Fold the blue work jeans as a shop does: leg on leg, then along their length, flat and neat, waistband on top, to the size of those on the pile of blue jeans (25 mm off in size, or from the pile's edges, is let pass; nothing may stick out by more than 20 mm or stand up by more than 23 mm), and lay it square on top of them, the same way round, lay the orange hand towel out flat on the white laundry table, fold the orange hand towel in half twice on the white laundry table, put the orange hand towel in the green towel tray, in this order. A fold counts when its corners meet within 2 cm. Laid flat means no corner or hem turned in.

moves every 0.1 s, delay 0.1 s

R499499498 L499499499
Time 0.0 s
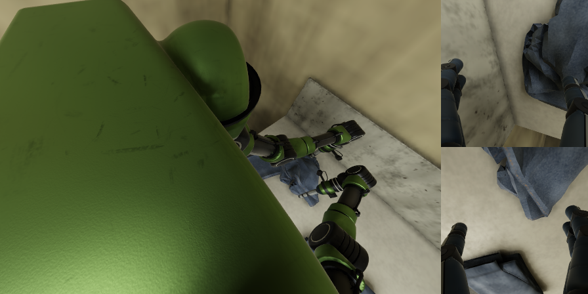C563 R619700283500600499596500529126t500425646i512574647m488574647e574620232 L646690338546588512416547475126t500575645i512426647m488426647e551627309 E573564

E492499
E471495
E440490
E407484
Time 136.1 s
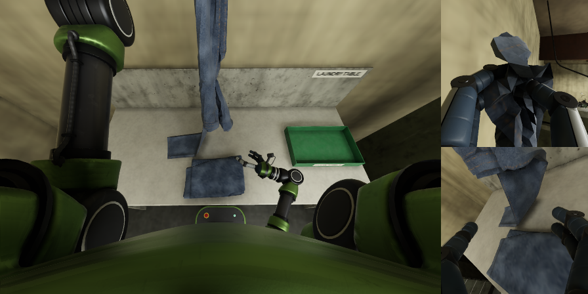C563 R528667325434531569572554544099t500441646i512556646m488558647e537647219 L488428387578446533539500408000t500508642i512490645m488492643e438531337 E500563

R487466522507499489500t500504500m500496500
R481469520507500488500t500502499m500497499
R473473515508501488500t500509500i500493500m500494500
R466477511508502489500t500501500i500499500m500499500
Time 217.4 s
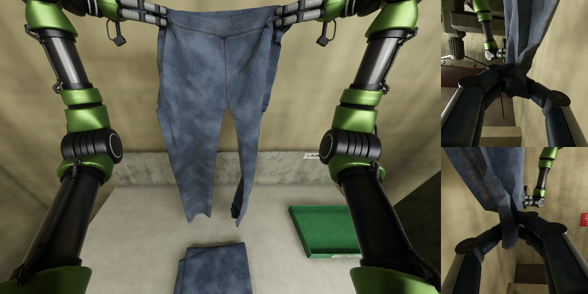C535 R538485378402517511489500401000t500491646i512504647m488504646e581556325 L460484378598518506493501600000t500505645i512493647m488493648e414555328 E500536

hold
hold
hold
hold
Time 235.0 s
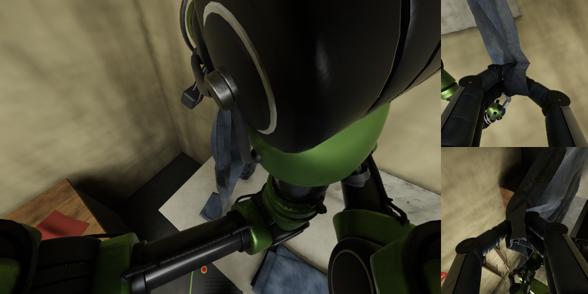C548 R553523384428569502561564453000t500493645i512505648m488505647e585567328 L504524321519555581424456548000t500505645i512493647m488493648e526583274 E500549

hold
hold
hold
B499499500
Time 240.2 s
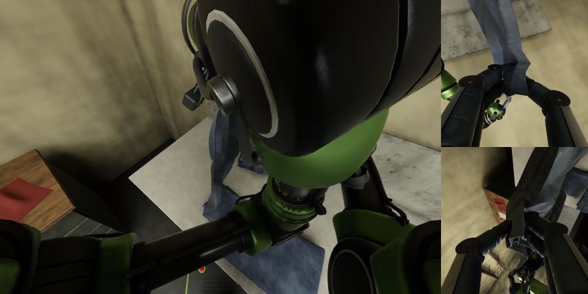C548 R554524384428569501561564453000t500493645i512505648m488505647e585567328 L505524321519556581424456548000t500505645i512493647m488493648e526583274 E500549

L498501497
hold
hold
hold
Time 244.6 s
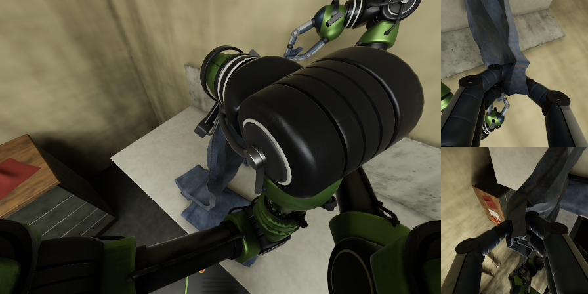C548 R554540384428569501561564453000t500493645i512505648m488505647e585581326 L505540322509559580425451544000t500505645i512493647m488493648e521600271 E500549

R500540498 L501542500497495507500
R501539499 L501542500497495507500
R501539500499500500500 L501541501498495507500
R501539500 L501540501498495507500
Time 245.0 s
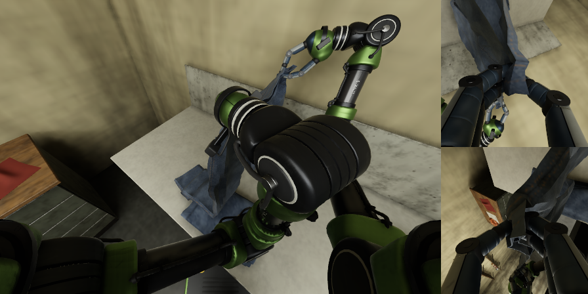C548 R554553384428570502561564452000t500493645i512505648m488505647e584593323 L506554323499562579427446542000t500505645i512493647m488493648e513614269 E500549

R501540500 L501540501498495507500
R501540500 L501540500498495507500
R500537500 L501537499498495507500
R500532500 L500533498498496506500
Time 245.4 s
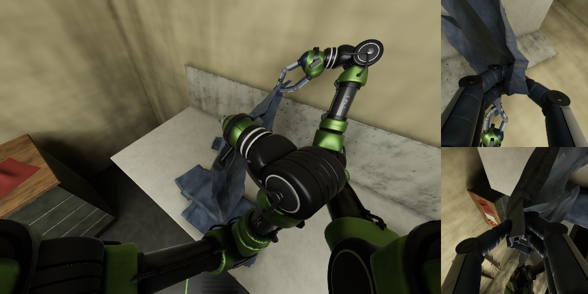C548 R555566385428570501560563452000t500493645i512505648m488505647e583602319 L506567324490563577429441539000t500505645i512493647m488493648e505626266 E500549

R499525500 L499526498498497505500
R499519499500500499500 L499520498499498504500
R499512499 L499513498499498502500
hold
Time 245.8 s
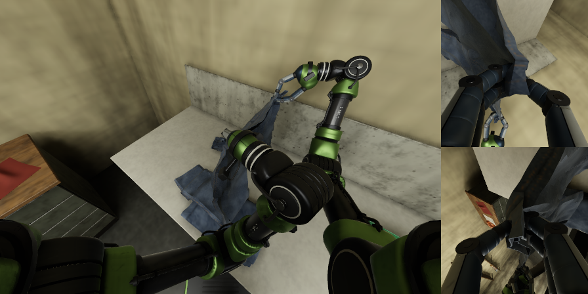C548 R556576385428570501561563452000t500493645i512505648m488505647e581608317 L506577324483563576432437537000t500505645i512493647m488493648e498633263 E500549

hold
hold
hold
hold
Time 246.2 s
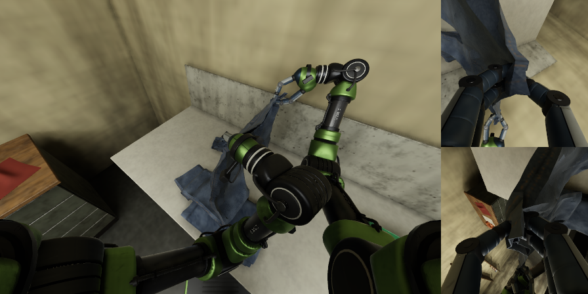C548 R556578385429570501561563452000t500493645i512505648m488505647e581609316 L506579324482563575431437537000t500505645i512493647m488493648e497634263 E500549

hold
hold
hold
hold
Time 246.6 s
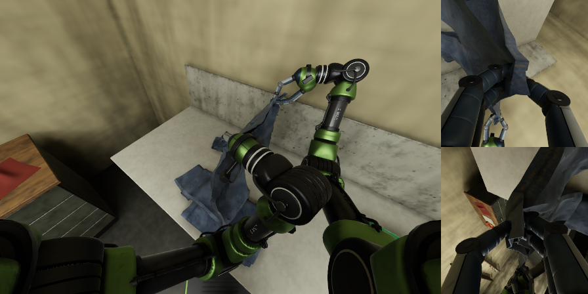C548 R556578385429570501561563452000t500493645i512505648m488505647e581609316 L506579324482564575431437537000t500505645i512493647m488493648e497634263 E500549

hold
hold
hold
hold
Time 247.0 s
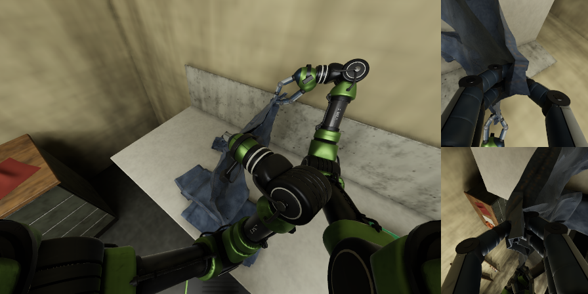C548 R556578385429570501561563452000t500493645i512505648m488505647e581609316 L506579324482564575431437537000t500505645i512493647m488493648e497634263 E500549

hold
hold
hold
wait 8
B499499500
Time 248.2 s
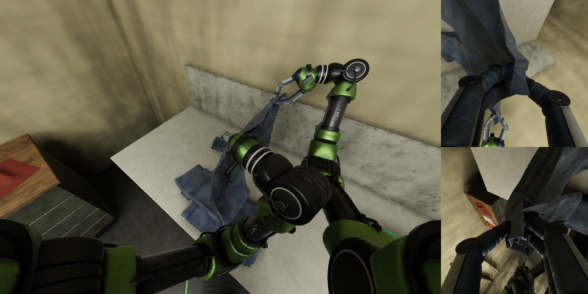C548 R556578385429570501561563452000t500493645i512505648m488505647e581609316 L506579324482564575431437537000t500505645i512493647m488493648e497634263 E500549

B494492500
B486482500
B477470500
B469461499
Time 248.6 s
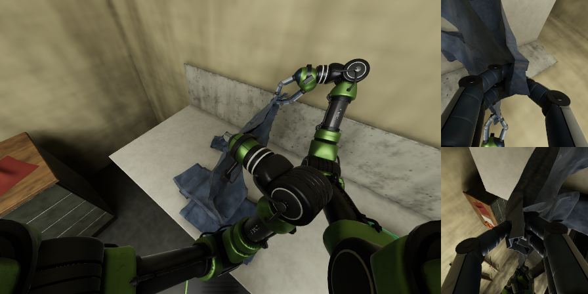C549 R556578384429570501561562451000t500493645i512505648m488505647e582609315 L507579323482564575431438537000t500505645i512493647m488493648e498634262 E500549

B464454499
B462451500
B463452500
B465456499
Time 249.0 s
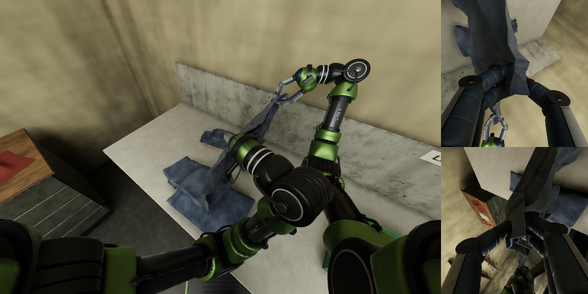C548 R556578385429570501561563452000t500493645i512505648m488505647e578609319 L507579323482563575432437537000t500505645i512493647m488493648e494634265 E500549

B470462499
L494499501500500500500 B477470500
L496499500 B486481500
hold
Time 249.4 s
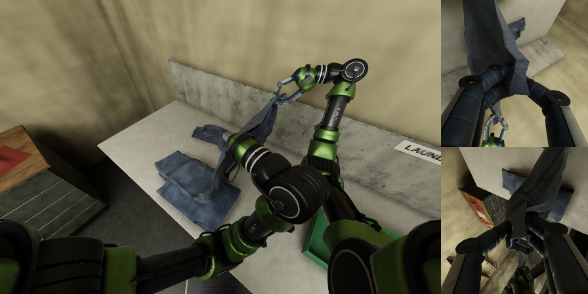C548 R555578386429570501561563452000t500493645i512505648m488505647e579609318 L506579324482563575432437537000t500505645i512493647m488493648e494634265 E500549

hold
L495500501
hold
hold
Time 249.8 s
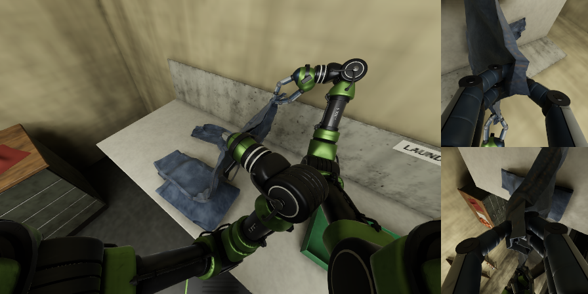C548 R555578385429570501561562451000t500493645i512505648m488505647e582609316 L506579324482564575431437537000t500505645i512493647m488493648e498634263 E500549

hold
hold
hold
hold
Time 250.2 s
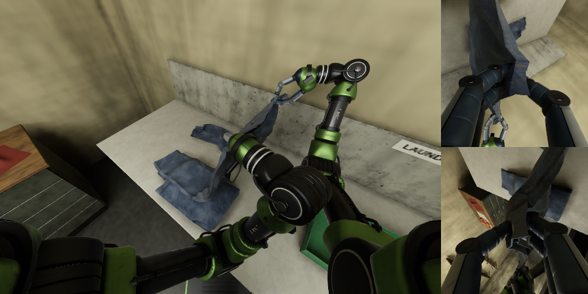C548 R556578385429570501561563452000t500493645i512505648m488505647e581609317 L506579324482563575432437537000t500505645i512493647m488493648e496634263 E500549

hold
hold
hold
L500498497
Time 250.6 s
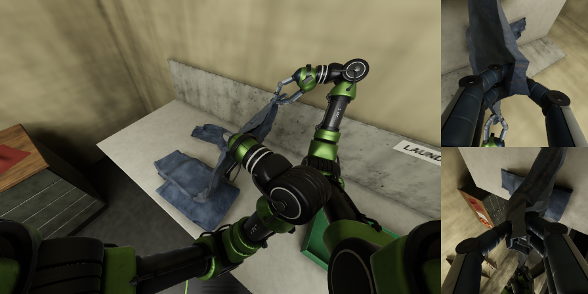C548 R556578385429570501561563452000t500493645i512505648m488505647e581609316 L506579324482563575432437537000t500505645i512493647m488493648e497634263 E500549

R499499498 L499498498
R498499499
hold
hold
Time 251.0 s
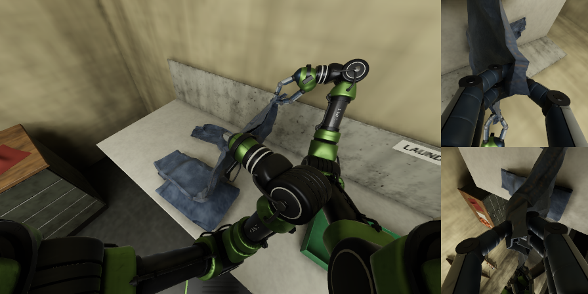C548 R556578385429570501561563452000t500493645i512505648m488505647e581609316 L506579324482563575432437537000t500505645i512493647m488493648e497634263 E500549

hold
hold
hold
hold
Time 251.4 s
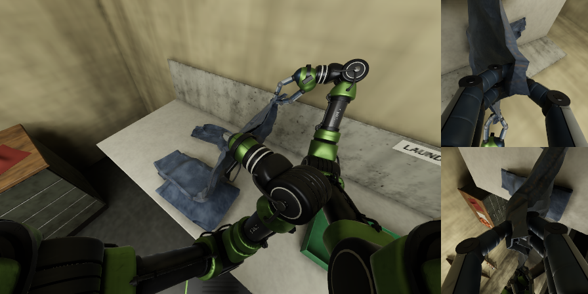C548 R556578385429570501561563452000t500493645i512505648m488505647e581609316 L506579324482563575432437537000t500505645i512493647m488493648e497634263 E500549

hold
hold
hold
hold
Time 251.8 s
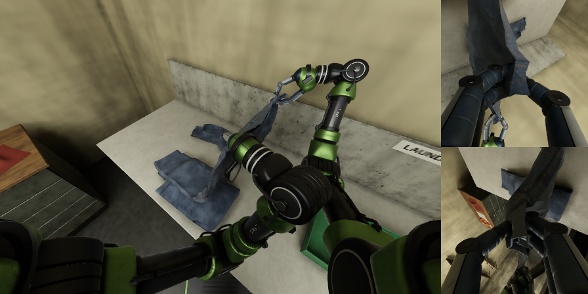C548 R556578385429570501561563452000t500493645i512505648m488505647e581609316 L506579324482563575432437537000t500505645i512493647m488493648e497634263 E500549

hold
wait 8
R499503498 L498504498
R499509498 L498509498500501499500
R499517498 L498516498501502499500
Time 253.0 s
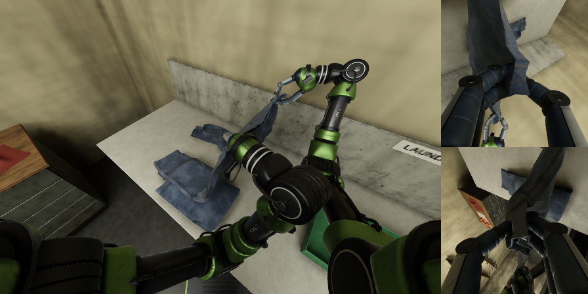C548 R556578385429570501561563452000t500493645i512505648m488505647e581609316 L506579324482563575432437537000t500505645i512493647m488493648e497634263 E500549

R499523498 L499522499502502499500
R499529498 L499530498502503499500
R500534498 L499536498503503498500
R500539498 L499540497503504498500
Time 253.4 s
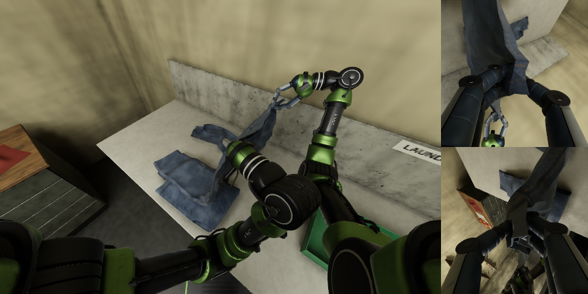C548 R556585385429570501561563452000t500493645i512505648m488505647e580613314 L506586324484562577432437538000t500505645i512493647m488493648e491639261 E500549

R499541498 L499542497503504498500
R498541497500501500500 L499543497503504498500
R498541496 L498543497503504498500
R499541497 L497543497503504498500
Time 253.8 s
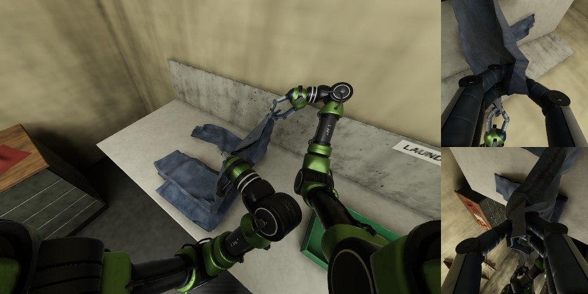C548 R556599385429570501561563451000t500493645i512505648m488505647e578620309 L507599324489560579432437538000t500505645i512493647m488493648e477647255 E500549

R500541497 L497542497503504498500
R500541498 L498542497503504498500
R499540498 L500541498503504498500
R499537498 L499537498502504498500
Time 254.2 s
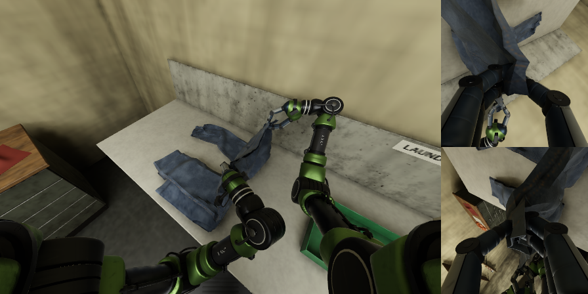C548 R556612384428570502560563451000t500493645i512505648m488505647e577627304 L507613323494557582432438539000t500505645i512493647m488493648e463653250 E500549

R500532498 L498533498502503498500
R500525498 L498526498501503498500
R500517498 L498520498501502499500
R499510498
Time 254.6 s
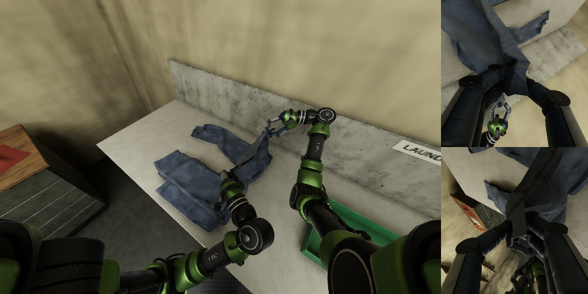C548 R556624384428570502560563451000t500493645i512505648m488505647e575631300 L507625323499555583433438540000t500505645i512493647m488493648e452655247 E500549

L499505498
hold
hold
hold
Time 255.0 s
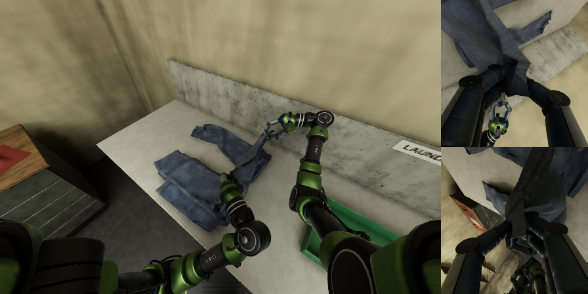C548 R556627384429570502560563451000t500493645i512505648m488505647e575632299 L507628323500555584433438541000t500505645i512493647m488493648e449656246 E500549

hold
hold
hold
R499498500
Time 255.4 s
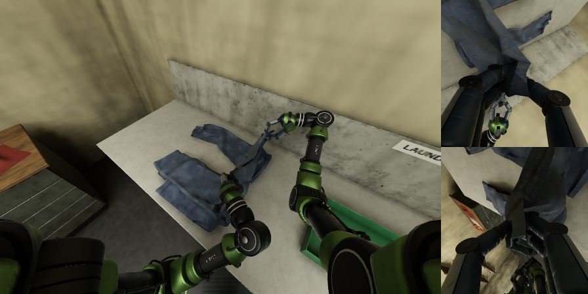C548 R556627384429570502560563451000t500493645i512505648m488505647e575632299 L507628323500555583433438541000t500505645i512493647m488493648e449656246 E500549

hold
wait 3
R498498499
L498499500 B499499500
R496499500 L496499501 B498498500
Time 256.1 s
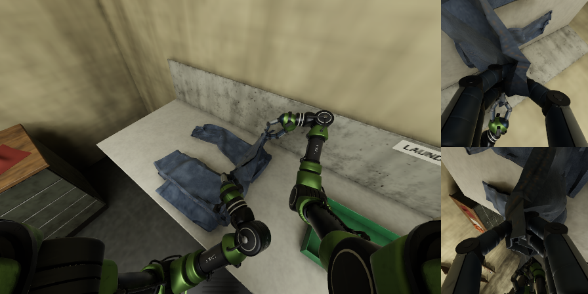C548 R556627384429570502560563451000t500493645i512505648m488505647e575631300 L507628323500555583433438541000t500505645i512493647m488493648e449656246 E500549

R495499501 L495499502 B498496500
R494499502 L494499502 B497495500
R493499504 L493500504 B496494500
R492499506 L491500505 B495494500
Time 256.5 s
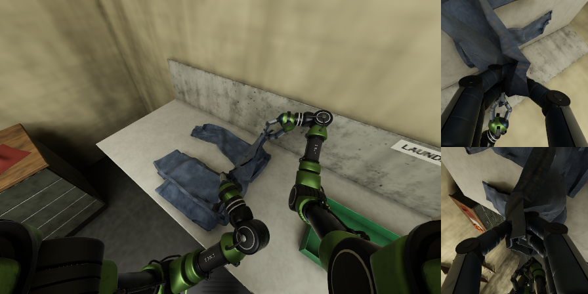C548 R555627385429570502560563451000t500493645i512505648m488505647e575631300 L506628324500555583433438541000t500505645i512493647m488493648e449656246 E500549

R489498506 L489499506 B494492500
R488498507 L487499507 B493491500
R487498507 L487499507 B492490500
R487499509 L487499508 B492490500
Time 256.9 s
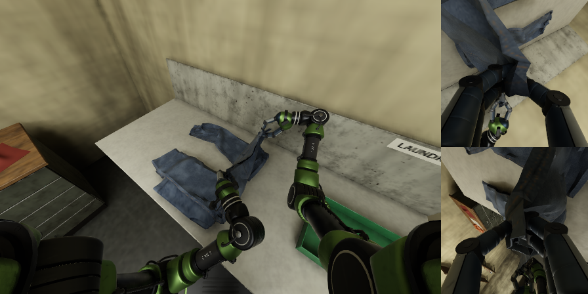C548 R552627387429570502560563451000t500493645i512505648m488505647e574630301 L503628326500555583433438541000t500505645i512493647m488493648e447656245 E500549

R485499510 L485499509 B492489500
R484499511 L483499510 B491488500
R483499511 L482499511 B490487500
R482498511 L482499511 B490487500
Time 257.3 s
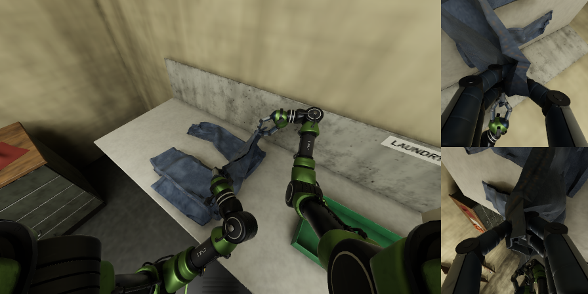C548 R548627391429570501560563451000t500493645i512505648m488505647e572629303 L498628330500555583433438541000t500505645i512493647m488493648e444656245 E500549

R482498511 L482499511 B490487500
R481499512 L482500512 B490486500
R481499512 L481499512 B490486501
R482498512 L482499512 B490486501
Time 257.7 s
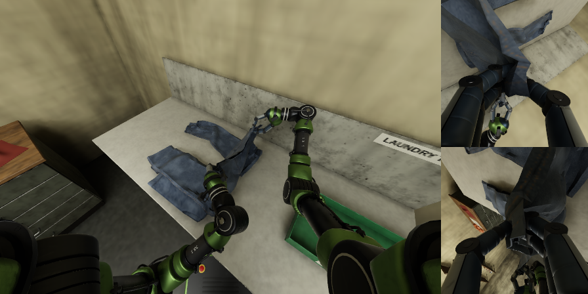C548 R542627395429570501560563451000t500493645i512505648m488505647e569627306 L493628334500555583433438541000t500505645i512493647m488493648e442656244 E500549

R482498512 L481499512 B490487500
R482498512 L481499511 B490487500
R482499512 L482499511 B490487500
R482499511 L482499511 B490487500
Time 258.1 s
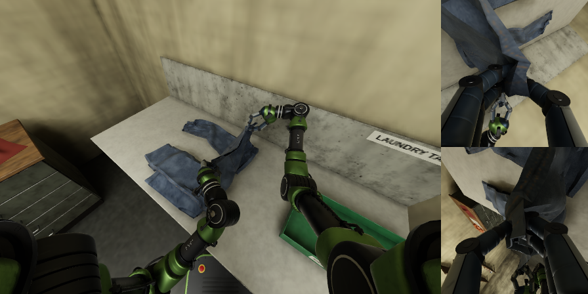C548 R537627399429570501560563451000t500493645i512505648m488505647e567625309 L487628338500555583433438541000t500505645i512493647m488493648e440656242 E500549

R483499511 L483499511 B491487500
R484499510 L484499510 B491488500
R485499510 L485499510 B492489500
R486498510 L485499509 B492490500
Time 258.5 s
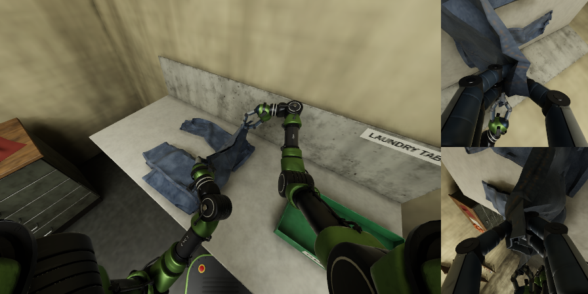C548 R531627404429570501560563451000t500493645i512505648m488505647e565623312 L482628342500555583433438541000t500505645i512493647m488493648e438656241 E500549

R486498509 L486499508 B493491500
R487499507 L488500507 B494492500
R489498506 L489499506 B495492500
R491498506 L490500506 B495493500
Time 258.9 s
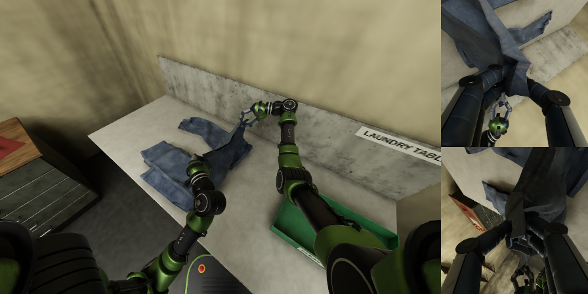C548 R527627407429570501560563451000t500493645i512505648m488505647e563620314 L478628346500555583433438541000t500505645i512493647m488493648e438656241 E500549

R493499505 L492499504 B496495500
R494499503 L493499503 B497496500
R494499502 L494499502 B498497500
B498498500
